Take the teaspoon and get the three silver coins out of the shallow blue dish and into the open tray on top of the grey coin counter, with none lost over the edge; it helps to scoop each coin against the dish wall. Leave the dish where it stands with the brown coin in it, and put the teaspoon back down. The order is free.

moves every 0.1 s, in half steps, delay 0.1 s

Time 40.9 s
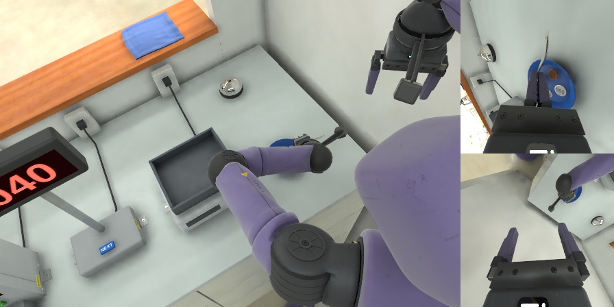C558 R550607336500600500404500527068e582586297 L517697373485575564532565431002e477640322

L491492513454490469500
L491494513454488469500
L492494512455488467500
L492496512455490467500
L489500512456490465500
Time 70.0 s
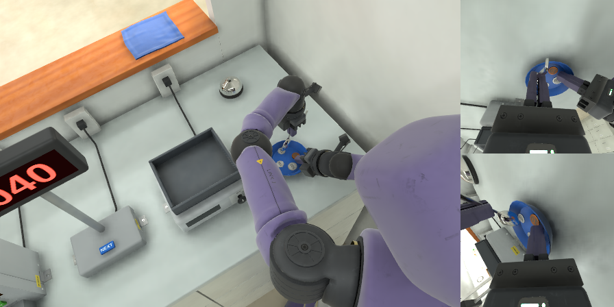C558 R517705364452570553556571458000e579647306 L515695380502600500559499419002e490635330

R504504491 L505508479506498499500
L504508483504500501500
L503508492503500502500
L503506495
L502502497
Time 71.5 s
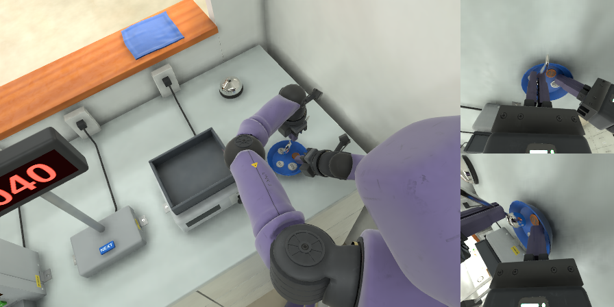C558 R517705364452570553556571458000e579647306 L515697378503600506559503419002e485636328

L498500499
L497500498
hold
hold
hold
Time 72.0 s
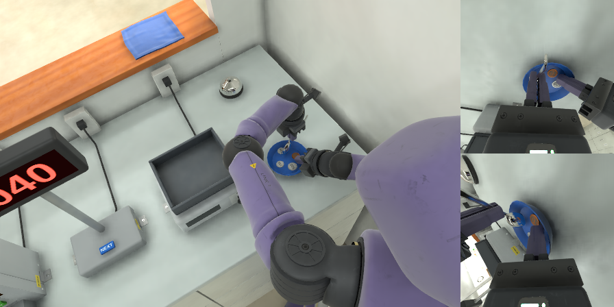C558 R517705364452570553556571458000e578647306 L515697378504600506559502420002e485636328

L501500498
L504500501
L503498502
L500498500
L496498495
L493498493
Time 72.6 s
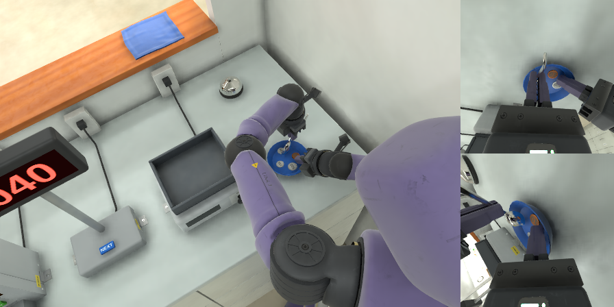C558 R517705364452570553556571458000e578647306 L515698379504600506559502420002e486636328

L493498493
hold
L503498499
L503498502
L504498501
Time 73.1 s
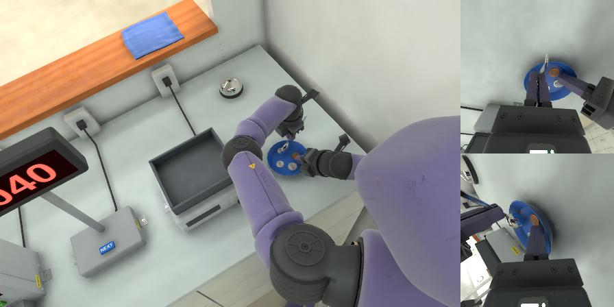C558 R517705364452570553556571458000e579647306 L514698379504600506559503419002e485636328

hold
hold
L501498496
hold
L498496496505500496500
L496494495507500493500
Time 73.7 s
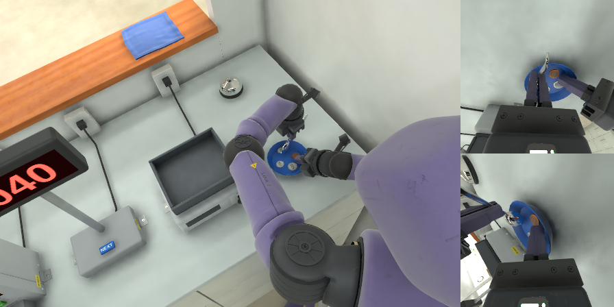C558 R517705364452570553556571458000e579647306 L514697379505600507559503419002e486636328

L496496495505500496500
L499496497503500499500
R503498492
R504490491 L501498498
R505478489499498494500 L501498496502500501500
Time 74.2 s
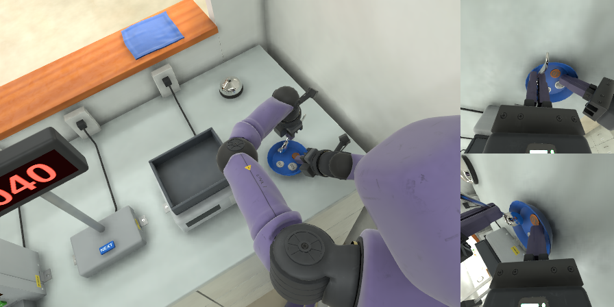C558 R517705364452570553557571458000e579647307 L513697379507599510559504420002e482636327

R510468485495496489500
R517452482490494483500 L502496494502500501500
R525436481486490478500 L503496495503500502500
R534422477483486474500 L502496497503500502500
R543414476483486472500 L501498496503500502500
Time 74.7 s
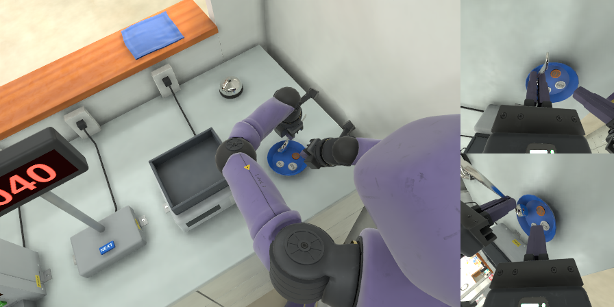C558 R521693362460580544569558456000e583636310 L513697379506599512559507420002e482636326

R543410476483484472500 L502498494504500505500
R544410477482482473500 L503496492507500507500
R546410478481482475500 L506498492514500512500
R546410478481482475500 L507500490518500517500
R546410478480482477500 L507498490523500520500
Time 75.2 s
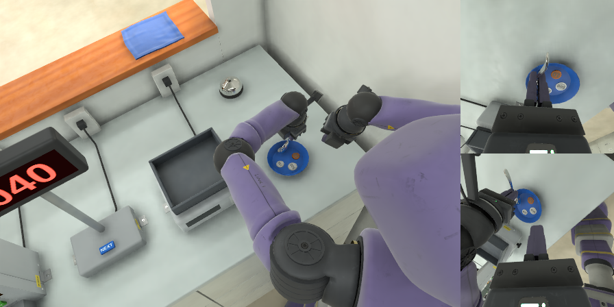C558 R534668357478594525587531462000e589618311 L514697378498598520558518421002e481635326

R545408480481482478500 L507498490526500522500
R542408480483482482500 L507500490525500524500
R538410480485482483500 L506502492525500524500
R530422484491484489500 L504502493528500523500e520506509
R521440487498488496500 L504504493528500523500e523506508
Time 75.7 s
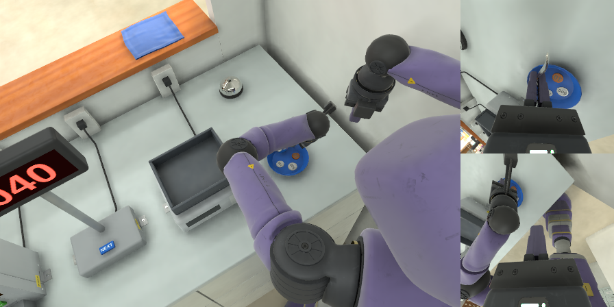C558 R545643352493599508596509474000e588605308 L516697377477587543551548429002e482636326

R513466492 L504502493527500525500
R506488494500498500500 L504502493527500525500
L504504493528500523500
L502504494528500523500
L501502496525500524500
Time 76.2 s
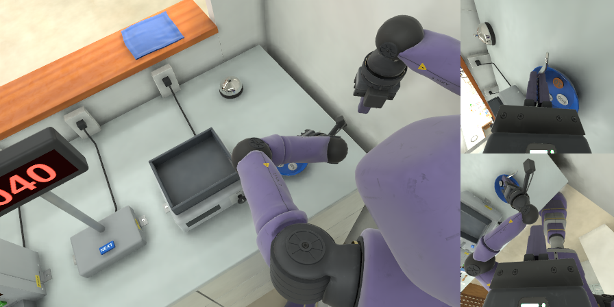C558 R547637352493599507597508479000e587601307 L516699376459566563536575445002e489640328

L502498497525500524500
L502494497524500521500
L501490496524500518500
L502486494519500518500
L503482495516500516500
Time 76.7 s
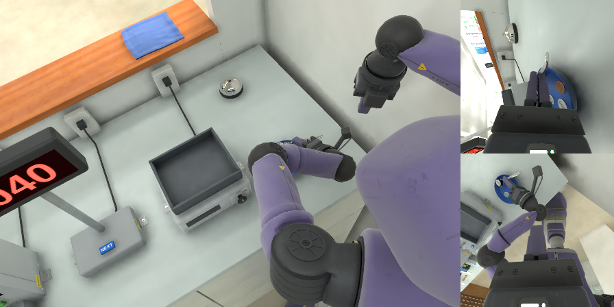C558 R547637352493600507597508478000e587601307 L516698376448540575519592464002e497645329

L503476495515500513500
L504474493514500512500
L502482494509500508500
hold
hold
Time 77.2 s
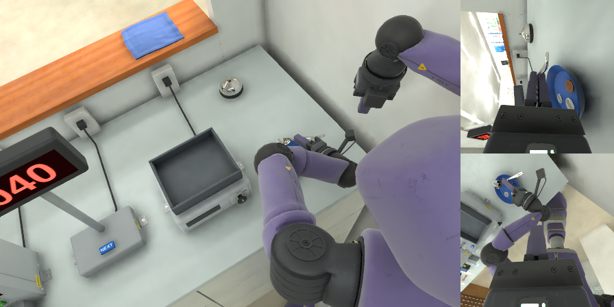C558 R547637352493599507597508478000e587601307 L517693375445526579509596475002e500646329

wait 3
R502502497 L500498500
R501502498
hold
L501498498
hold
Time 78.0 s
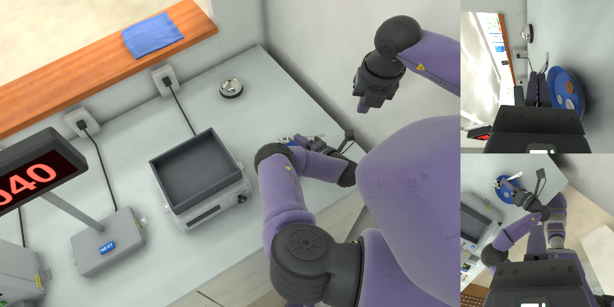C558 R546638352493600507597508478000e587601307 L517693376445526579509596475002e500646329

hold
Le496516492
L502498497e483536482
Le479546474
Le482548469
Le488548468
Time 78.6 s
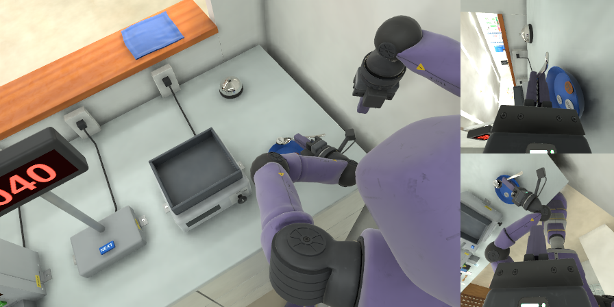C558 R546638352493600507597508478000e587601307 L517693376444527579509596474002e497653325

Le493548464
Le498546463
Le504544462
Le509544458
Le516542455
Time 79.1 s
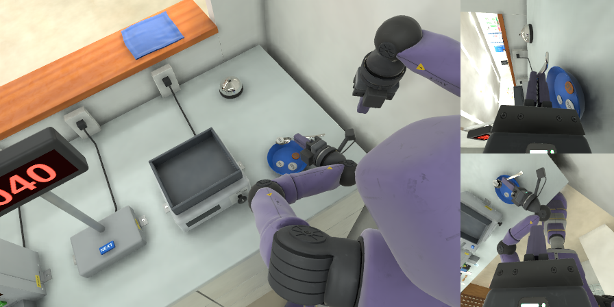C558 R546638352493599507597508478000e587601307 L517693376444526579509596474002e495666315

Le521540454
Le528538454
Le537536452
Le544530452
Le550524454
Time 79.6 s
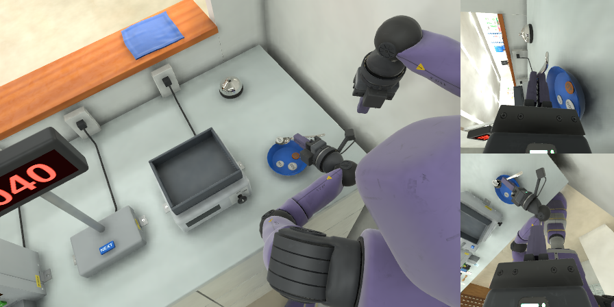C558 R546638352493600507597508478000e587601307 L517693376444526579509596474002e501677302

Le556520456
Le562514458
L502494497e562506465
L499486494505500503500e538500480
L497476493510498507500
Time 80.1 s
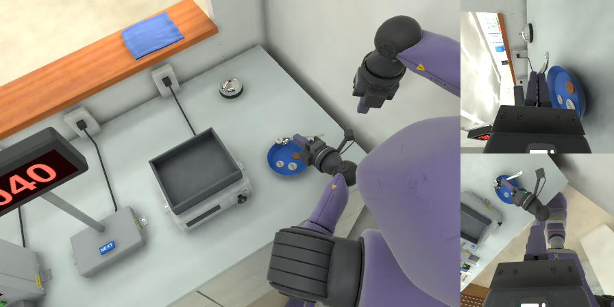C558 R546638352493600507597508478000e586601307 L516693376444526579509596474002e515682289

L491464492513498509500
L485452490515496513500
L476436489514492512500
L467424488511488509500
L460422488507484507500
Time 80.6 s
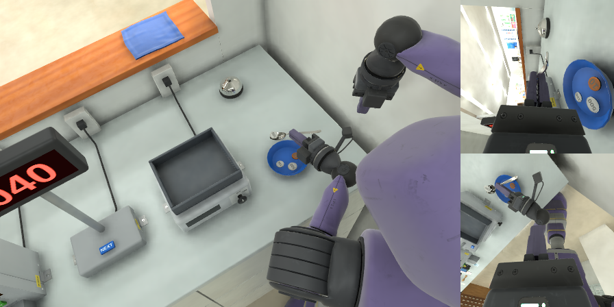C558 R546638352493600507597508478000e586601307 L512682374440512579500599485002e515682287

L451428486505480503500
L439442483502474501500
L427458480502468501500
L420472480502466501500
L416484477501466498500
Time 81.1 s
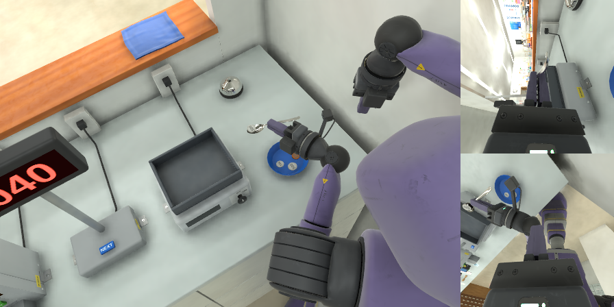C558 R546638352493599507597508478000e586601307 L497666370424508564500599488002e514682290

L417494473499474494500
L419502470497482491500
L421508466495488489500
L424512466495494487500
L435512468495498487500
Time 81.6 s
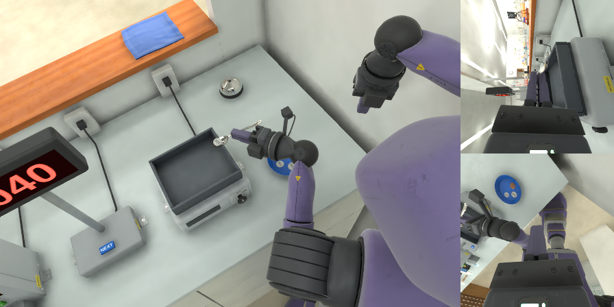C558 R546638352493599507597508478000e587601307 L473665363413514547508599486002e508682290

L446510473495500487500
L460508480497500491500
L477506487498500492500
L488510492494500484500
L495518497490500476500
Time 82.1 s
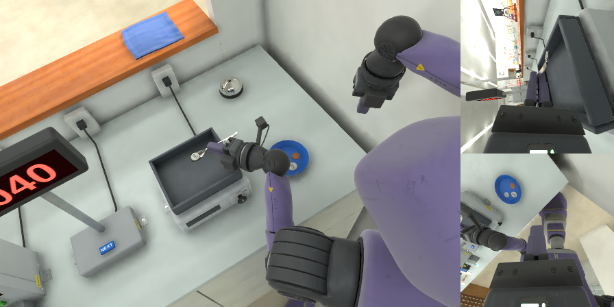C558 R546638352493599507597508478000e587601307 L460668357414525546519597482002e502683285

L498520499489500473500
L497520501488500471500
L496518499490500469500
L496514499488500471500
L496510499488500471500
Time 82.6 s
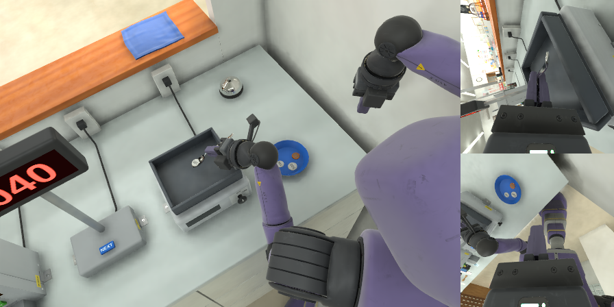C558 R546638352493599507597508478000e587601307 L458674357425551542543586473002e503681291

L494506498488500471500
L494500498488500471500
L493496500488500468500
L492492502486500467500
L492490502486500467500
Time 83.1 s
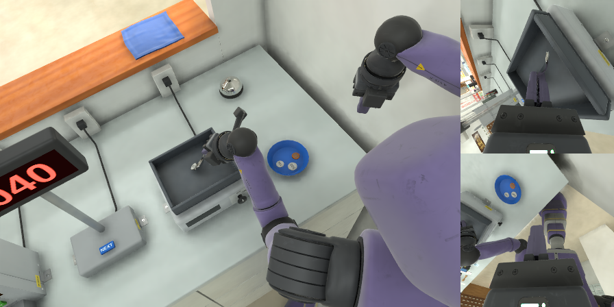C558 R546638352493599507597508478000e587601307 L456676358444575535566566464002e500676302

L491488499488500468500
L491486499488500471500
L496488499493498481500
hold
L502498497500500500500
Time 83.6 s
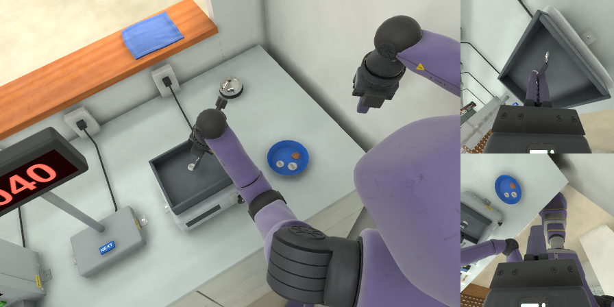C558 R546638352493599508597508478000e587601307 L453673359467591526581541459002e495667313

hold
L502494497501500503500
L505478496505500511500
L509460494507500519500e509500504
L509452494509500523500e519498508
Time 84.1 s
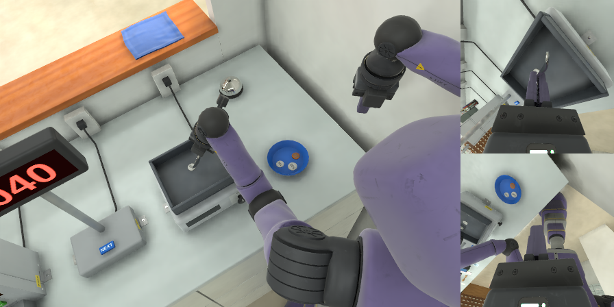C558 R546638352493600507597508478000e587601307 L454670359462588528579546459002e495668313

L509454494510500521500e522496510
L504470493505500513500e514496507
L502490497
hold
hold
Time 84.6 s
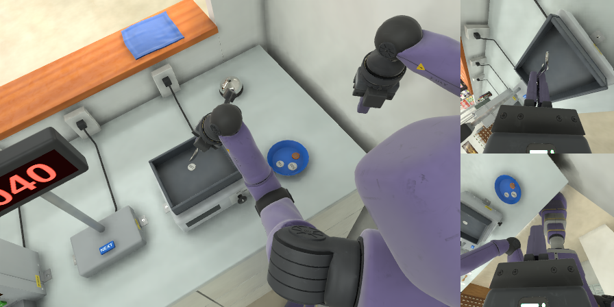C558 R546638352493600507597508478000e587601307 L455663358451582532572558462002e499667314

hold
L507496504500504500500
L517492521499512497500e495488511
L533486541497520493500e489478519
L551484561495532489500
L571484574495542487500
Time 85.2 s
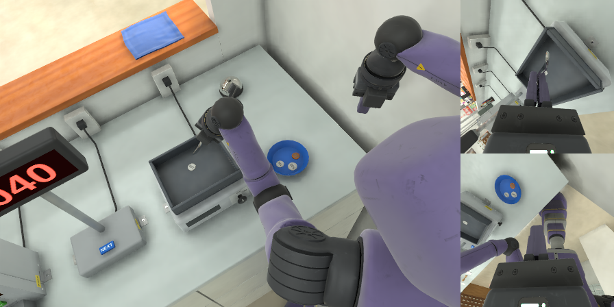C558 R546638352493599507597508478000e587601307 L459661363456583534570555455002e498665316

L592486579491548484500
L603490572488550485500e515452534
L585494550492540490500e479466517
L559500527494528491500e451476505
L569516522487532487500e463472509
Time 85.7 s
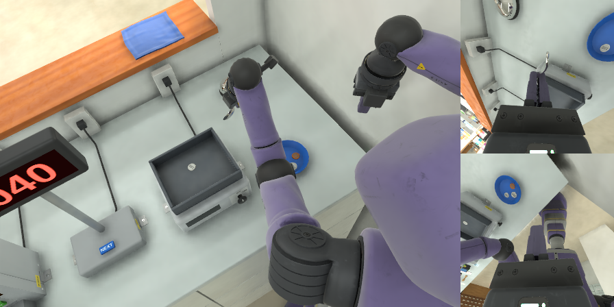C558 R547638352493599507597508478000e587601307 L481659384481590538551542425002e499654325

L594532522480540484500e486464514
L595548509477538484500e491468513
L573556491476528486500e486476507
L546558478476514486500e479480503
L521554468479502488500e474486499
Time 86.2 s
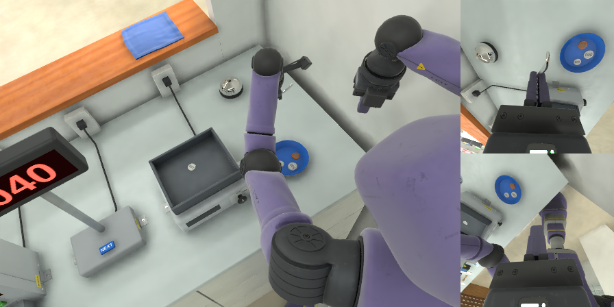C558 R547638352493599507597508478000e587601307 L502669388502597523529521407002e492647327

L505546467482494491500e476492496
L497536472484492492500e482492498
L493524478489492495500e488492499
L496510485494494498500e494492501
L499502490
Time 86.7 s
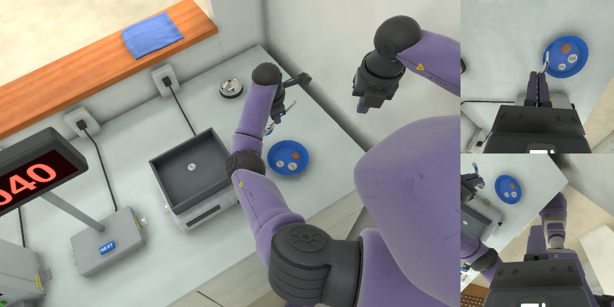C558 R546638352493599507597508478000e587601307 L504682382510599507534504406002e485646325

hold
hold
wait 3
L503498492
hold
hold
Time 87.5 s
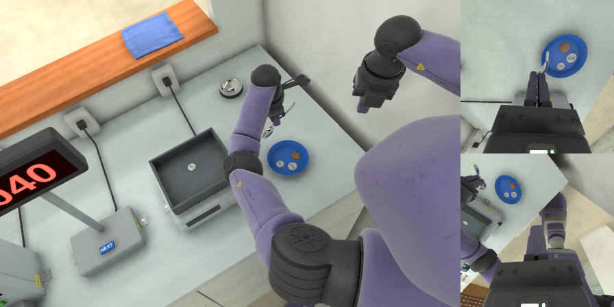C558 R546638352493599507597508478000e587601307 L504682381510599507535503406002e484646324

hold
L517506471
L531516446
L535520437
L534522439
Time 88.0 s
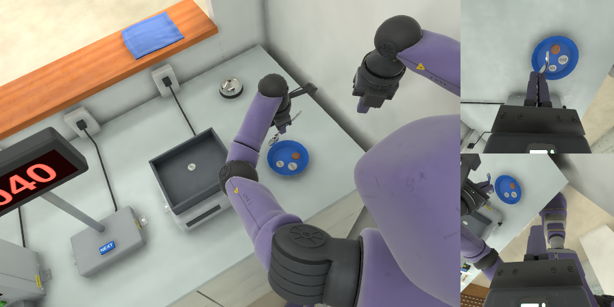C558 R546638352493600507597508478000e587601307 L508685374510599507535504406002e481649321

L530534448
L523546458
L515538471
L508524484
L503510492
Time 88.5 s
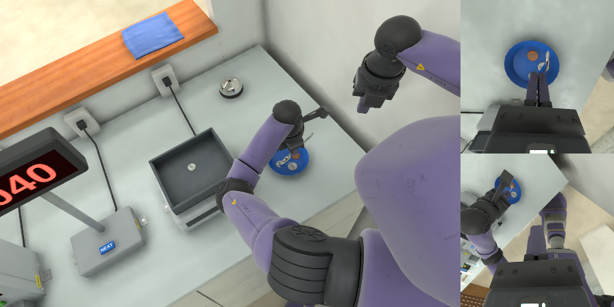C558 R546638352493600507597508478000e587601307 L514694364510599507535503406002e478656315

L501502496
hold
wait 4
L501498498
hold
hold
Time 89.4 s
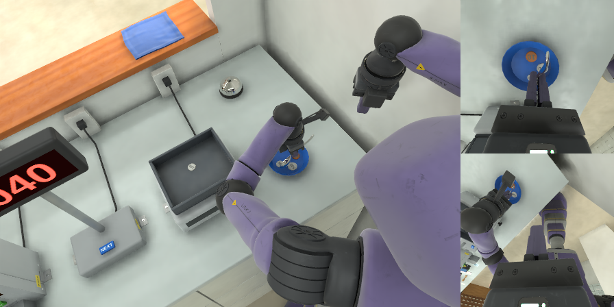C558 R546638352493599507597508478000e587601307 L514696364510599506535503406002e478657314

hold
L499500494500508500500
L498504492500516500500
L501504491500518500500
L503502492500518500500
L502500501500512500500
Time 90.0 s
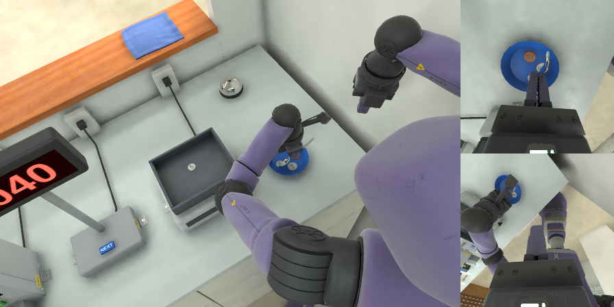C558 R546638352493599507597508478000e587601307 L514696363511599505525502403002e478657314

L498500511
L496498514
R501504496 L497498512
R495522497500504500500 L497498512
R488544499501510503500 L496498514
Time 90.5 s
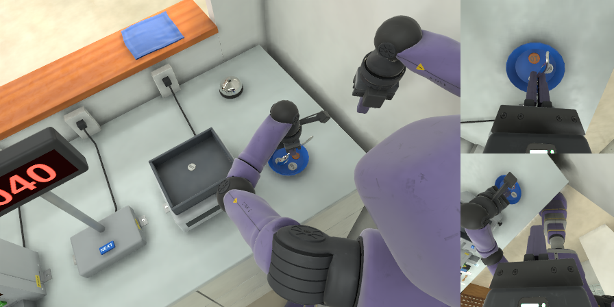C558 R546638352493599507597508478000e587602307 L513697366511599504520502402002e479656316

R477564506506514509500 L496498514
R469578510513518513500 L497496512500498500500
R464582510517518518500 L499494509500486500500
R461582512519518522500 L498492506500472500500
R458580513518518524500 L498494506498468499500
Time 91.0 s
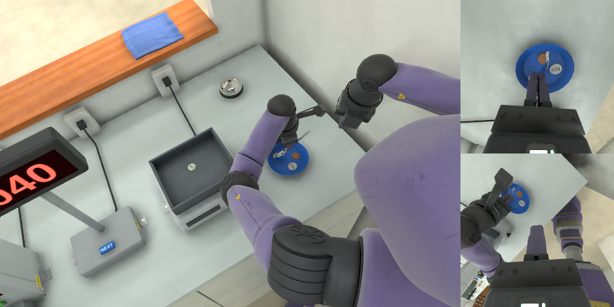C558 R539657355486598516592519467000e588610310 L512697371511599505525502403002e481655318

R456578511519518525500 L498496506498468499500
R458578513521516526500 L498498506498468499500
R458580513520516528500e482554505 L497498508498468499500
R459580514519516529500e477558502 L497498508498468499500
R463578516519516529500 L497498505500472500500
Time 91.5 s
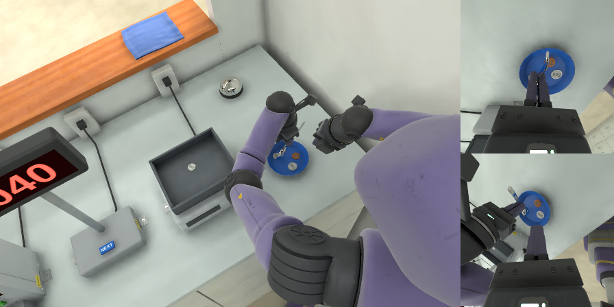C558 R526680360468588536578546458000e587624312 L511696373510599506554500416002e483655319

R469570513517514528500 L497498501500484500500
R477560509515510524500 L499498497500494500500
R488544504512508518500
R494528501510506514500
R499514497
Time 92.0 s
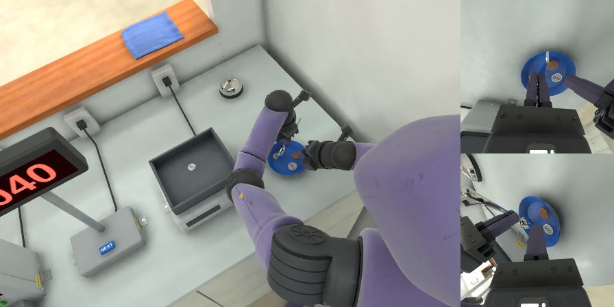C558 R518698364453572551560568458000e582640309 L510696375510599507565499424002e484655319

hold
hold
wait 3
R502494494
hold
hold
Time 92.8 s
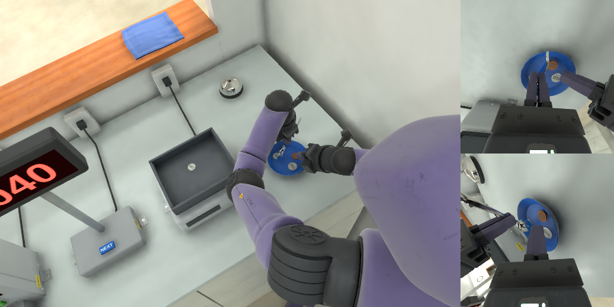C558 R518700364452570553557571459000e582643308 L510696375510599507565499424002e484655319

hold
R501504496
R499514497
R501518496
R501516496
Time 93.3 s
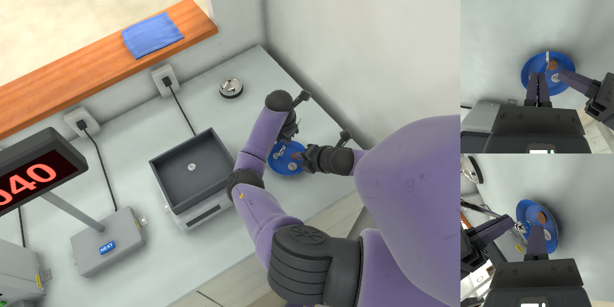C558 R517702365452570553557571458000e580644308 L510696375510599507565499424002e484655319

R502512494
R503508492
R504504493
R503502492
R503502492
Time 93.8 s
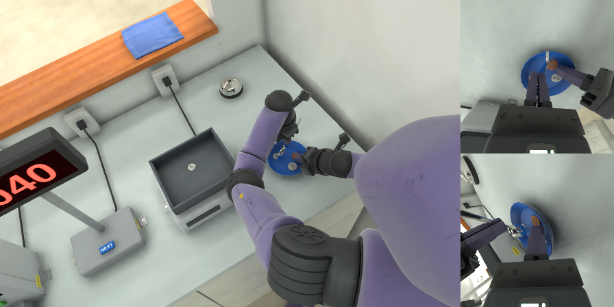C558 R517705365452570553557571459000e578646307 L510696375510599507565499424002e484655319

R502502494
hold
L501498498
hold
R503502492
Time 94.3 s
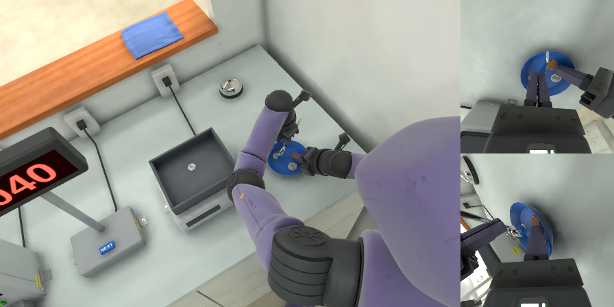C558 R517705365452570553557571459000e578647307 L511696375510599507565499424002e484655319

hold
hold
hold
L505500496503500502500
L508502498505500503500
L507502497503500502500
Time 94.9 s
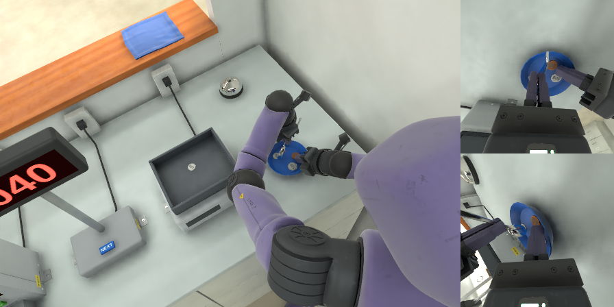C558 R517705365452569553557571459000e578647307 L511696375509599508565500424002e484655319

L502502497
R503500492 L498502499
L499500502
L500500500502500501500
L498500499
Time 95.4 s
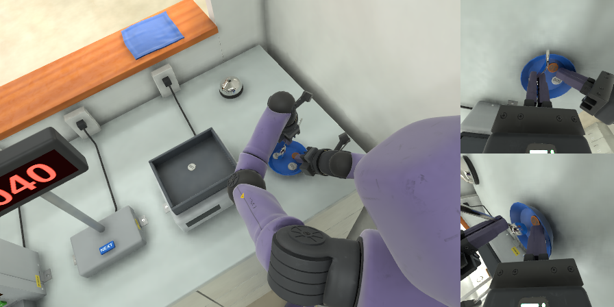C558 R517705365452570553557571459000e578647307 L511697375508599509565502424002e485656319

hold
L498498499
R503502492 L500498500
L502500501
L502500501
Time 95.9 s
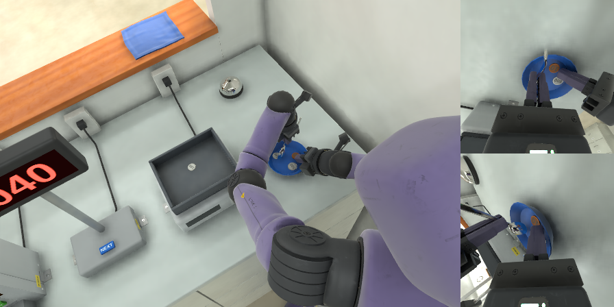C558 R517705365452569553557571459000e578647307 L511697376508599509565502424002e485655319

hold
L498498496
R503500492 L493498493
hold
R503502492 L495500497
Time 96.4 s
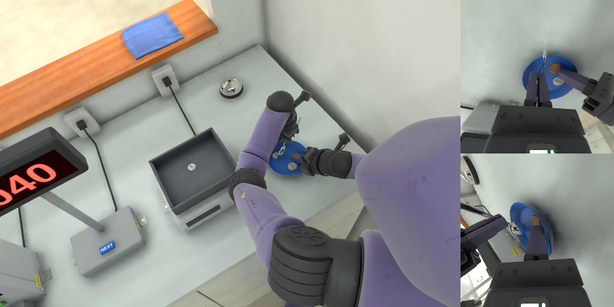C558 R517705365452569553557571459000e578647307 L510697376508599509565502424002e485655319

L500498500
L504498501
hold
R503500492 L502498497
hold
